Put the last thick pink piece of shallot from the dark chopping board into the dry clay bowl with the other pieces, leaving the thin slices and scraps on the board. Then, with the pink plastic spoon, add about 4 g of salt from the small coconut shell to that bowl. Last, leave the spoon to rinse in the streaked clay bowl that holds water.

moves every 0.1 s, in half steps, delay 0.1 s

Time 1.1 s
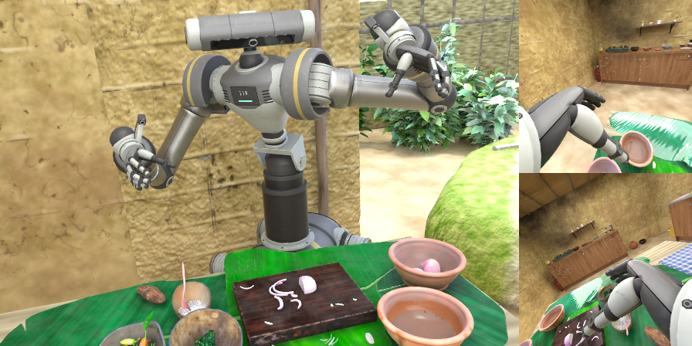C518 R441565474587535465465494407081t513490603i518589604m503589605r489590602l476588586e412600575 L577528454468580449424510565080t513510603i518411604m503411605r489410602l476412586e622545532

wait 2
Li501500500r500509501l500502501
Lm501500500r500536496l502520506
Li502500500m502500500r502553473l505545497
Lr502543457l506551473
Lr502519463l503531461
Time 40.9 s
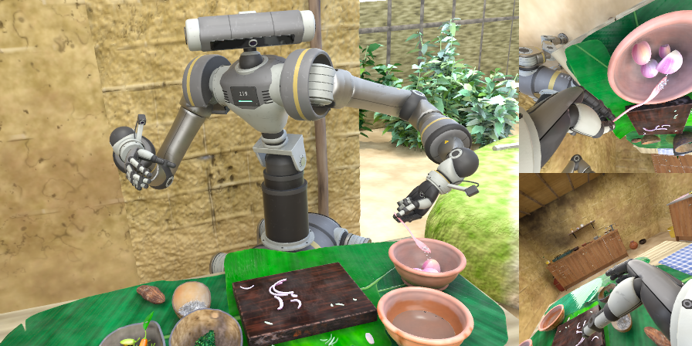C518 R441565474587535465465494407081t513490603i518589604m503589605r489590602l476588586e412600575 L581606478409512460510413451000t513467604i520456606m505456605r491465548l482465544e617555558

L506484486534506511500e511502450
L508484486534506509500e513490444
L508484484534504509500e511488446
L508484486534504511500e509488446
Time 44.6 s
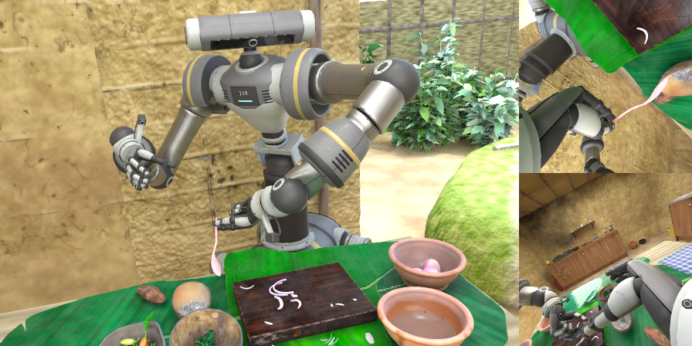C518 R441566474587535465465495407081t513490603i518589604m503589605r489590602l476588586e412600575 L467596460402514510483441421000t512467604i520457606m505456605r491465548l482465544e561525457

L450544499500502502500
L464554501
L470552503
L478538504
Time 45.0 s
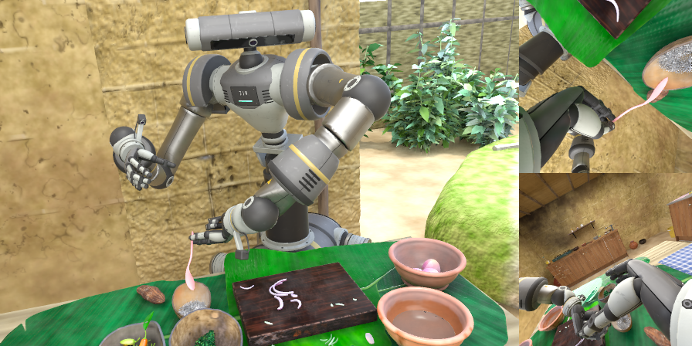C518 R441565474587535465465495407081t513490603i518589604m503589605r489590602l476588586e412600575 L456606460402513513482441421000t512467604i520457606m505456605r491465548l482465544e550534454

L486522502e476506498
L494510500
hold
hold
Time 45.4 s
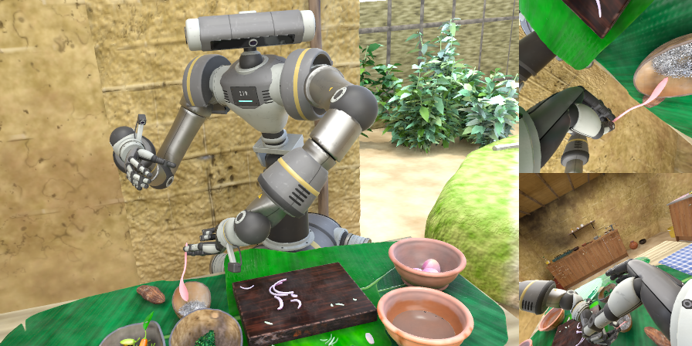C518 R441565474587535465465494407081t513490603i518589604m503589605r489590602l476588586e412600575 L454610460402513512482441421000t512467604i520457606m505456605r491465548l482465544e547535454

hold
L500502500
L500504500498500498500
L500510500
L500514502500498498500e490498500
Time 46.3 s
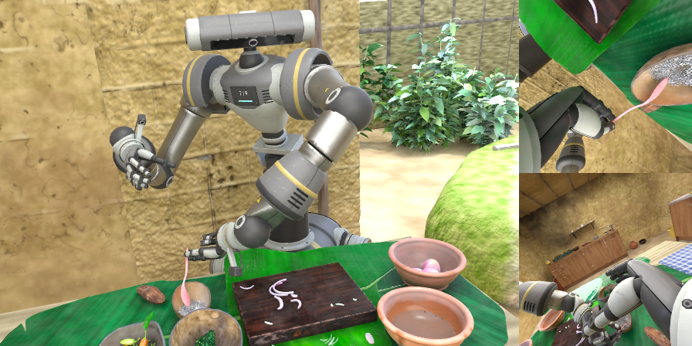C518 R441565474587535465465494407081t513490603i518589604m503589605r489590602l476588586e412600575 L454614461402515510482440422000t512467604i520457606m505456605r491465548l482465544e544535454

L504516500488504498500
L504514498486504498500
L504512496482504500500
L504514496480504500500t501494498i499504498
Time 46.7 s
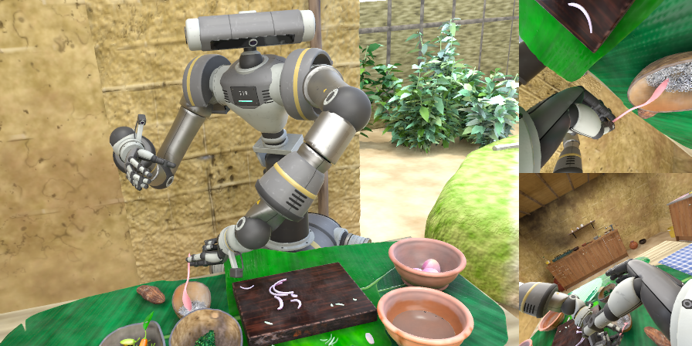C518 R441565474587535465465495407081t513490603i518589604m503589605r489590602l476588586e412600575 L455618460402518511480433429000t512467604i520457606m505456605r491465548l482465544e544535454

L506514496482504500500
L508514496482504502500
L510512496480504504500
L510512498480502506500e512502500
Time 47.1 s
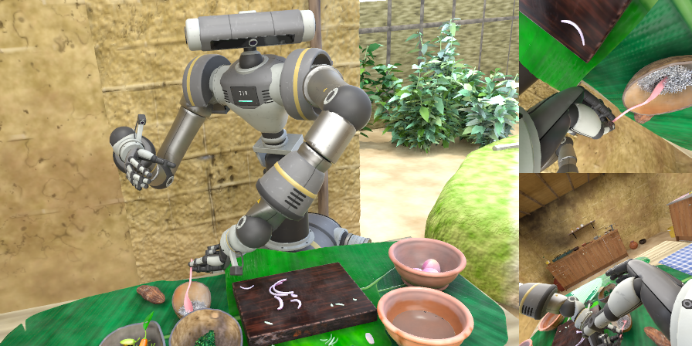C518 R441565474587535465465495407081t513490603i518589604m503589605r489590602l476588586e412600575 L456621460402518511479423440000t513467604i520457605m505456605r491465548l482465544e545535454

L510510496482500510500e512500500
L512508496482498512500e512500500
L510506498484498514500e508500502
L510506500486498514500e504502502
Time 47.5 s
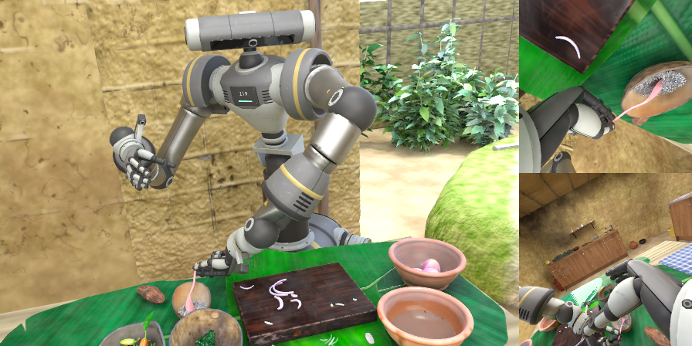C518 R441565474587535465465494407081t513490603i518589604m503589605r489590602l476588586e412600575 L458623459401513509485414452000t513467604i520457605m505456605r491465548l482465544e547535454

L510506498484498514500e502502500
L510508496484500514500e502502500
L510504496482506510500e506502500
L512502498480510506500e510500500
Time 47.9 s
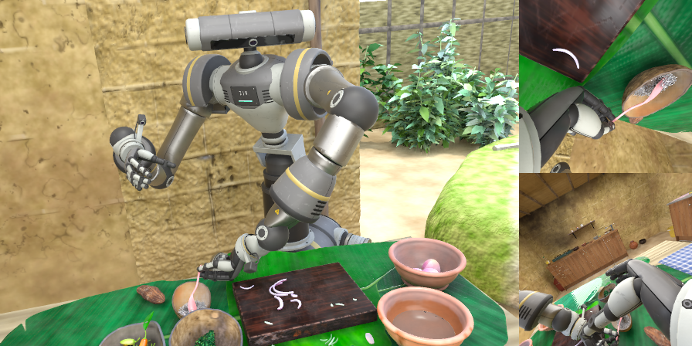C518 R441566474587535465465495407081t513490603i518589604m503589605r489590602l476588586e412600575 L460624458400504508494408462000t513467604i520457605m505456605r491465548l482465544e548536454

L518500496478516506500e508494500
L522498494478522506500e506488500
L524494494478526506500e506486500
L526492494476528506500
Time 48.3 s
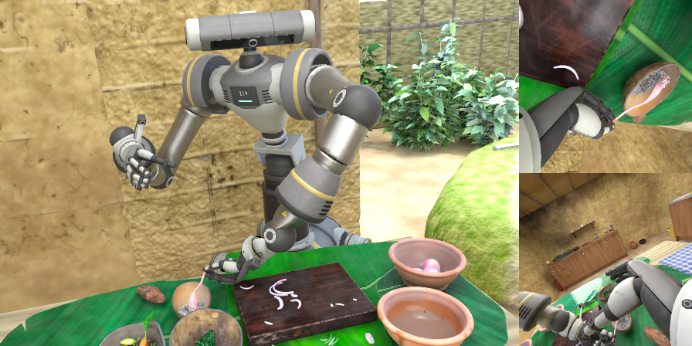C518 R441565474587535465465494407081t513490603i518589604m503589605r489590602l476588586e412600575 L465623458402502521494402479000t513467604i520457605m505456605r491465548l482465544e549534454

L524492492476528508500
L522490490478528508500
L522486490480528510500
L520484490480528510500
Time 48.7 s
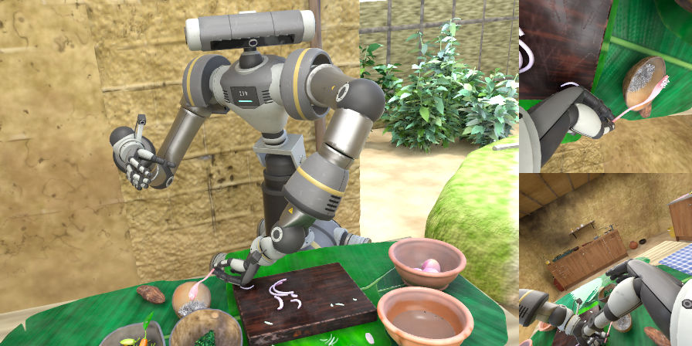C518 R441565474587535465465494407081t513490603i518589604m503589605r489590602l476588586e412600575 L470621457409502541497400498000t513467604i520457605m505456605r491465548l482465544e551531454

L514488492486520508500
L506492494492510504500
L504498498496504502500
hold
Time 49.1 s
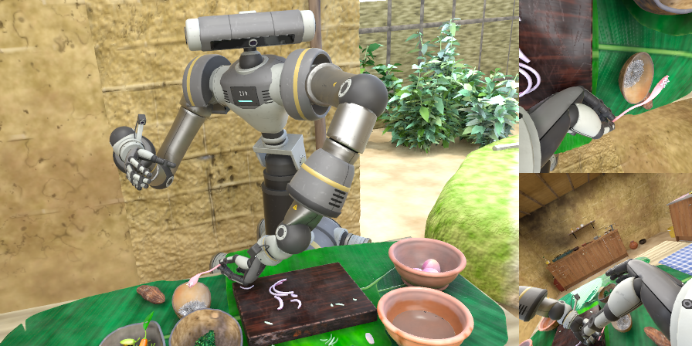C518 R441565474587535465465494407081t513490603i518589604m503589605r489590602l476588586e412600575 L473619456415502552502400508000t513467604i520457605m505456605r491465548l482465544e552530455

Lm500504498
hold
hold
hold
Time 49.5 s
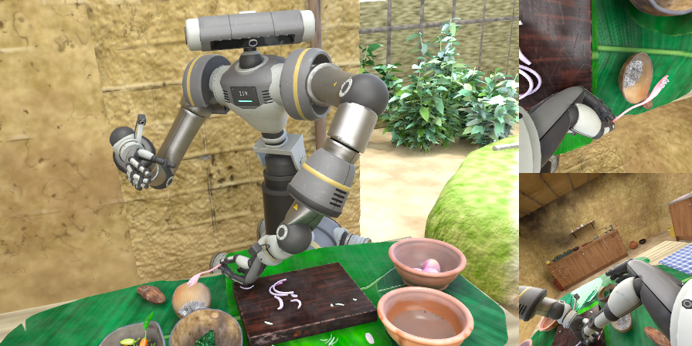C518 R441565474587535465465495407081t513490603i518589604m503589605r489590602l476588586e412600575 L473619456415502552502400508000t513467604i520457605m506456605r491465548l482465544e552530455

hold
hold
L502498502
L508498504500498500500
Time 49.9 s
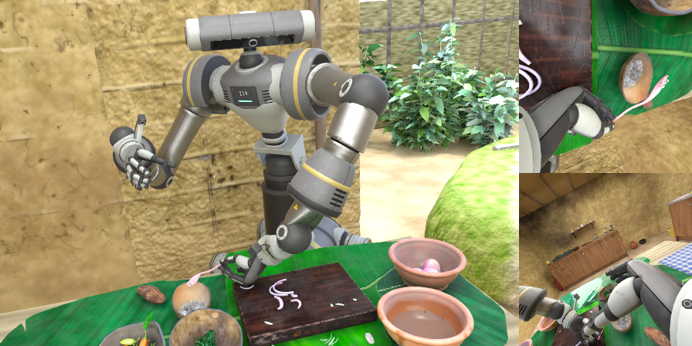C518 R441565474587535465465494407081t513490603i518589604m503589605r489590602l476588586e412600575 L473619456415502552502400508000t513467604i520457605m506456605r491465548l482465544e553530455

L524494510502494502500
L542490519502488504500
L556488525502484506500
L565486529504482506500
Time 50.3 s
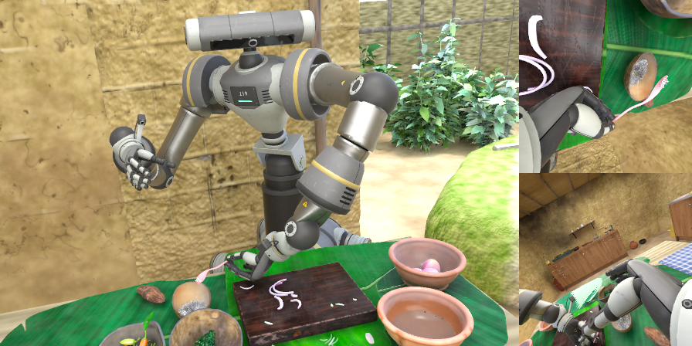C518 R441565474587534465465495407081t513490603i518589604m503589605r489590602l476588586e412600575 L480617459411500546504400507000t513467604i520457605m506456605r491465548l482465544e565530457

L571488529504480504500
L575488529502478504500
L582492525500476504500
L582496521500474502500e593506566
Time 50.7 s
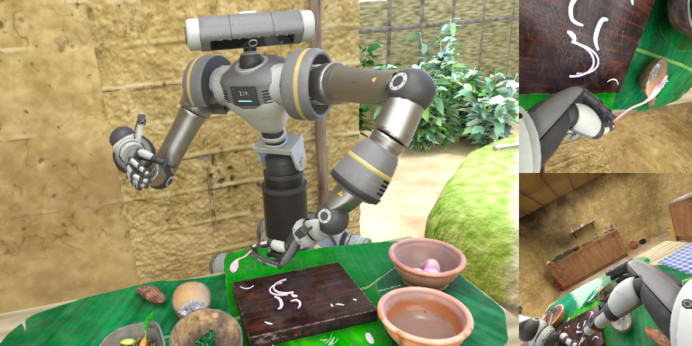C518 R441565474587534465465495407081t513490603i518589604m503589605r489590602l476588586e412600575 L496614465405496531506400506000t513467604i520457605m506456605r491465548l482465544e588531469

L558498515502482502500e565504551
L532498509502490500500e537504533
L522502504500494500500
L522500504500494500500
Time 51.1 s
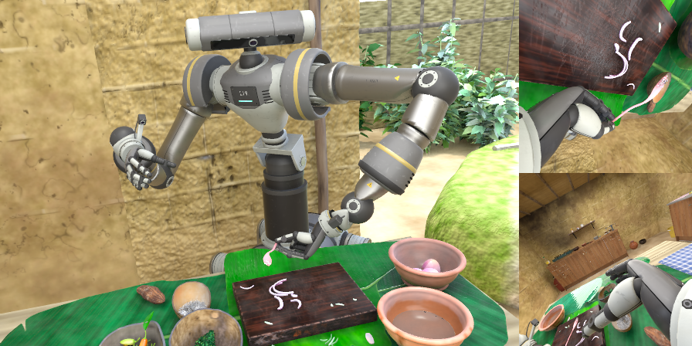C518 R441566474587534465465495407081t513490603i518589604m503589605r489590602l476588586e412600575 L507614467402496519506400506000t513467604i520457605m506456605r491465548l482465544e598532478

L524500504500494500500
L522500502500492500500
L522500504500492500500
L522500504500494500500
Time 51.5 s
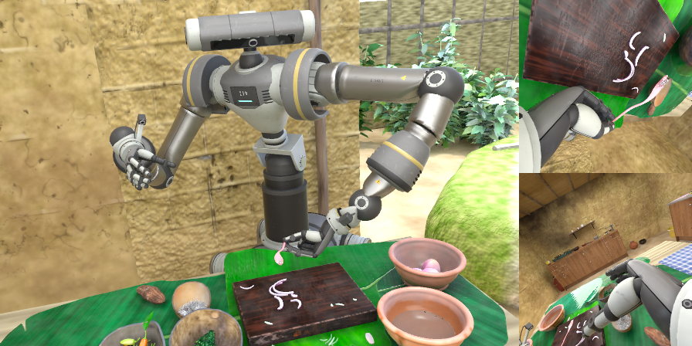C518 R441565474587534465465495407081t513490603i518589604m503589605r489590602l476588586e412600575 L512614468401495514505400507000t513467604i520457605m506456605r491465548l482465544e604533484

L520500506500494500500
L524500506500492500500
L526500506500492500500
L528500507500492500500
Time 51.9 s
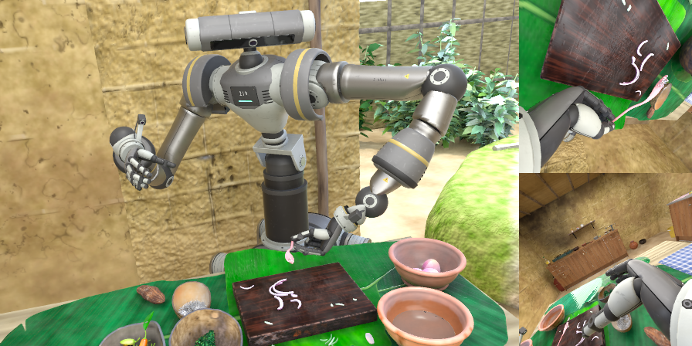C518 R441565474587534465465495407081t513490603i518589604m503589605r489590602l476588586e412600575 L517614469400495508505400507000t513467604i520457605m506456605r491465548l482465544e605529485

L528500507500492500500
Re500500502 L530500505500490500500e510488514
Re500500502 L530500505500490500500e518496524
Re500500502 L526500506500492500500e520498526
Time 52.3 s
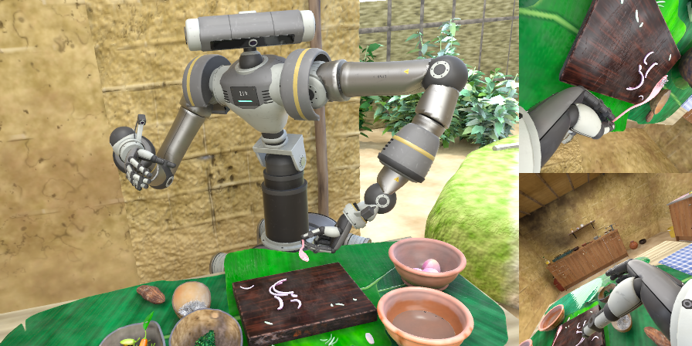C518 R441565474587534465465494407081t513490603i518589604m503589605r489590602l476588586e412600575 L523614470400496501505400507000t513467604i520457605m506456605r491465548l482465544e607526488

Re500500500 L524500506500492500500e518500526
L526500504500492500500e517498528
L526500506500492500500e517500530
L528502507500492500500i500503499e517498528
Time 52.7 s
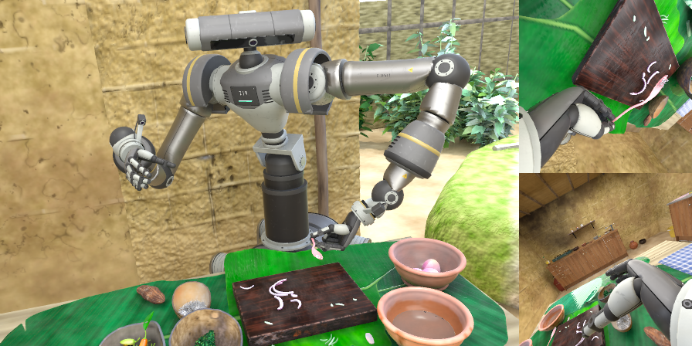C518 R441565474587534465465494407081t513490603i518589604m503589605r489590602l476588586e412600575 L529614471400496495504400508000t513467604i520457605m506456605r491465548l482465544e611526495

L524502504500492500500e515502528
L524500504500492500500e515498528
L540498511500488500500e519492538
L562500513500482500500e527492561
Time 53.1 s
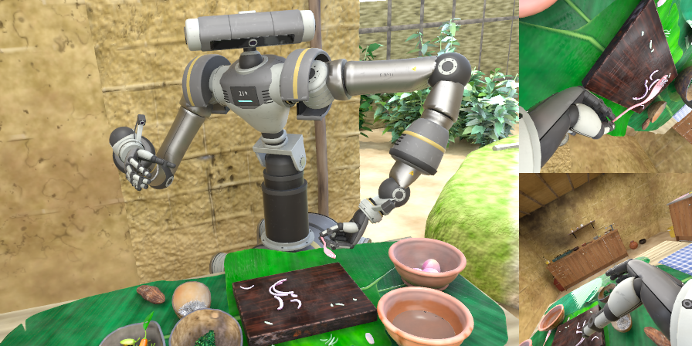C518 R441565474587535465465494407081t513490603i518589604m503589605r489590602l476588586e412600575 L535614472401495489504400508000t513467604i521457605m506456605r491465548l482465544e615525502

L576500515500476500500e529492575
L584502520500474502500e527490578
L590502520500472500500e523486580
L590500520500470500500e518490584
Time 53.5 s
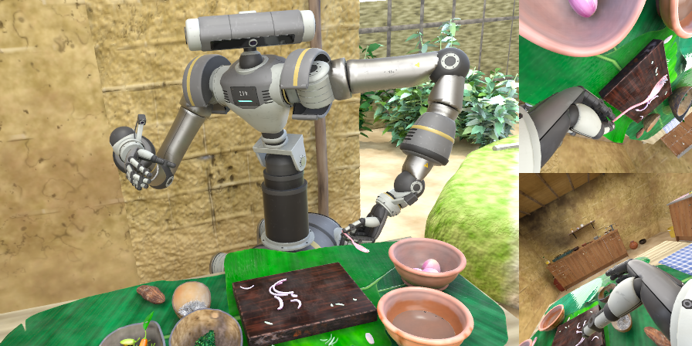C518 R441565474587535465465494407081t513490603i518589604m503589605r489590602l476588586e412600575 L552614475404495471502400509000t513467604i521457605m506456605r491465548l482465544e621523519

L588498520502472500500t502494499e514494588
L580496517506476502500e507492576
L570496517512482502500e501484550
L552490515520488504500
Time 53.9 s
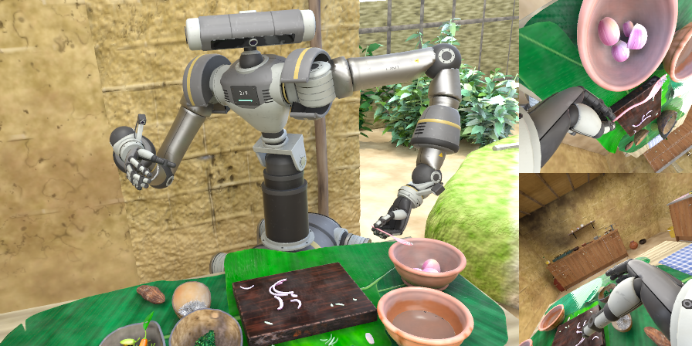C518 R441566474587534465465495407081t513490603i518589604m503589605r489590602l476588586e412600575 L571614479412496452502400506000t514467605i521456605m506456605r491465548l482465544e622521534

L538484511528494509500
L526484504532500511500
L518484498534504511500
L512484494534504511500
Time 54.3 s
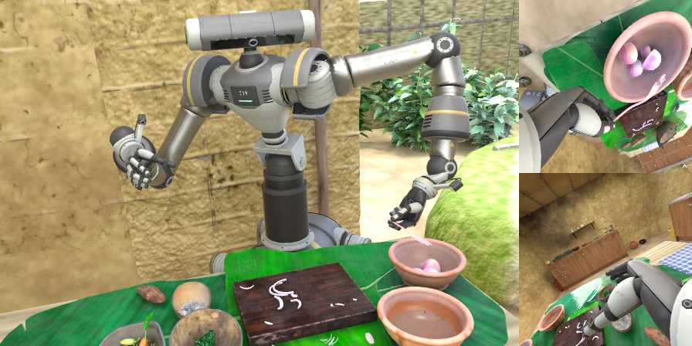C518 R441566474587535465465495407081t513490603i518589604m503589605r489590602l476588586e412600575 L579611481414501449508402484000t514467605i521456605m506456605r491465548l482465544e620512526

L508484488534504511500
L506484486534506511500
L506484486534506511500
L506484486534504511500
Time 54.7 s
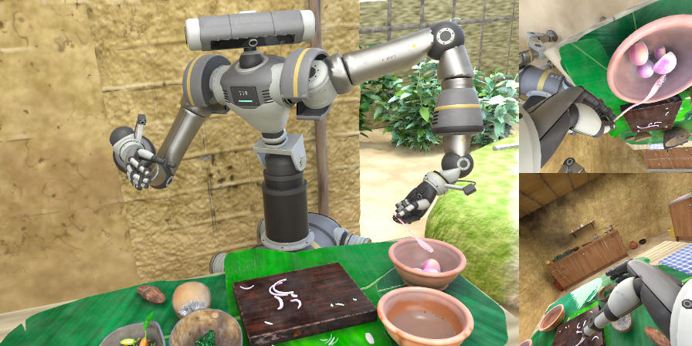C518 R441565474587535465465495407081t513490603i518589604m503589605r489590602l476588586e412600575 L581607479412507454514410459000t514467605i521456605m506456605r491465548l482465544e617508515

L508482486534504511500t500493497
L508482486534504511500
L508484486534504511500
L508484486534506511500
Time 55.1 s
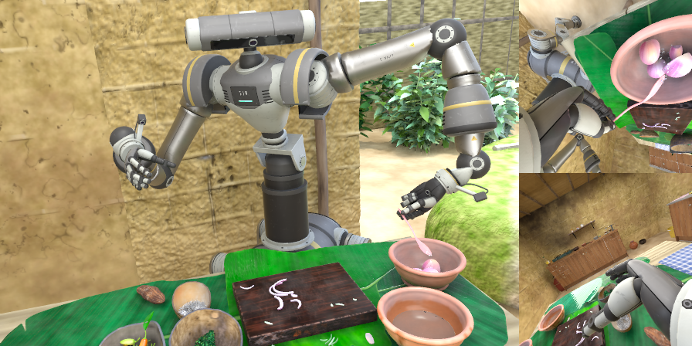C518 R441565474587535465465494407081t513490603i518589604m503589605r489590602l476588586e412600575 L582603476410512459519425436000t513467604i521456605m506456605r491465548l482465544e614508508

L506486486532506511500
L506488488526504508500
L504490490520502506500
L504492494512502504500
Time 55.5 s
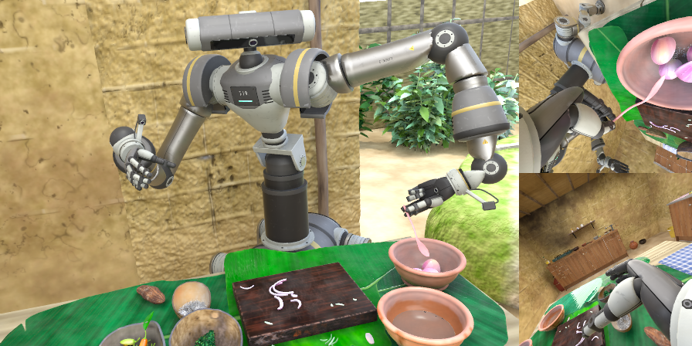C518 R441565474587535465465495407081t513490603i518589604m503589605r489590602l476588586e412600575 L584601473407514465521443421000t513467604i521456605m506456605r491465548l482465544e613510504

L502498498506500502500
hold
hold
L494492498500502500500
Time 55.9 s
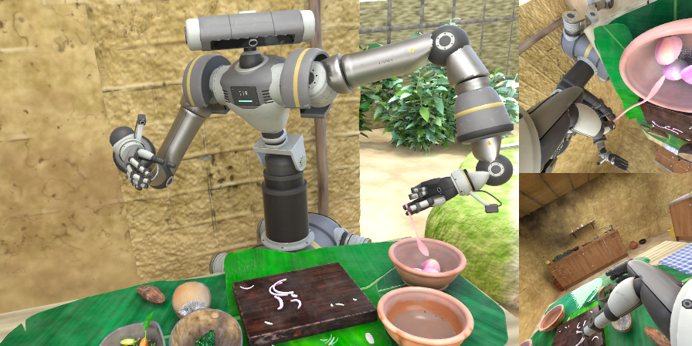C518 R441565474587535465465494407081t513490603i518589604m503589605r489590602l476588586e412600575 L584600473407514466522447418000t513467604i521456605m506456605r491465548l482465544e613511503

L488482498500504498500
L478466498502506496500
L464454493502510496500
L438466491500512496500
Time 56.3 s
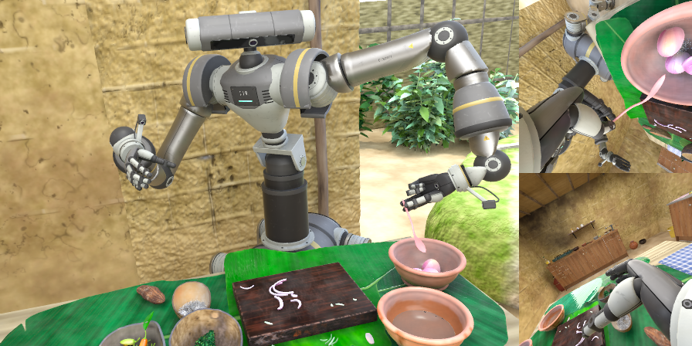C518 R441565474587535465465494407081t513490603i518589604m503589605r489590602l476588586e412600575 L580594472406516469518447417000t513467604i521456605m506456605r491465548l482465544e612505506

L414486488498510498500
L402498488498510500500
L398502488498510500500
L396504488498510500500
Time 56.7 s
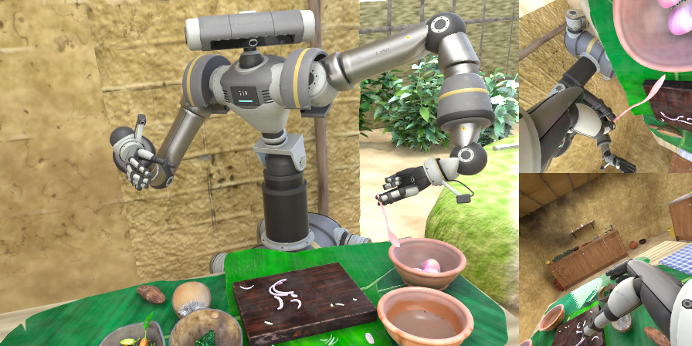C518 R441566474587535465465495407081t513490603i518589604m503589605r489590602l476588586e412600575 L561592470404517477510446417000t513467604i521456605m506456605r491465548l482465544e611505504

L396504488498510500500
L396504488496512500500
L396504488496510500500
L396504488498510500500
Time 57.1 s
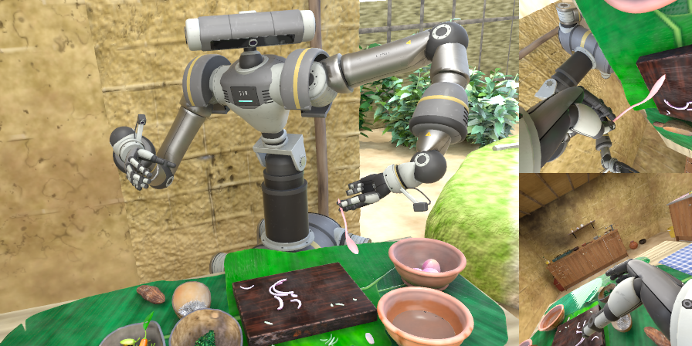C518 R441565474587535465465494407081t513490603i518589604m503589605r489590602l476588586e412600575 L538592467403517485503444417000t513467604i521456605m506456605r491465548l482465544e611513497

L396504488498510500500
L396504488496510500500
L396504488496510500500
L396504488498510500500
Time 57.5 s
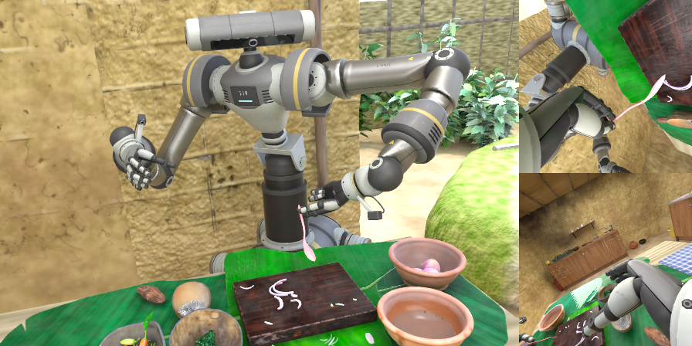C518 R441565474587535465465494407081t513490603i518589604m503589605r489590602l476588586e412600575 L515593465402516493496442419000t513467604i521456605m506456605r491465548l482465544e608531489

L394504488498510500500
L394504488498510500500
L396504488496510500500e431590457
L396504488496510500500
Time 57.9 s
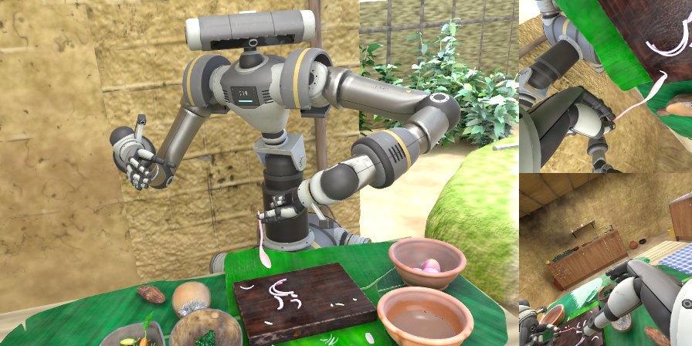C518 R441565474587535465465495407081t513490603i518589604m503589605r489590602l476588586e412600575 L491594462401516501490441420000t513467604i521456605m506456605r491465548l482465544e596554479

L396504488498510500500
L398508488498508500500
L406512490496508500500
L432528497498506498500
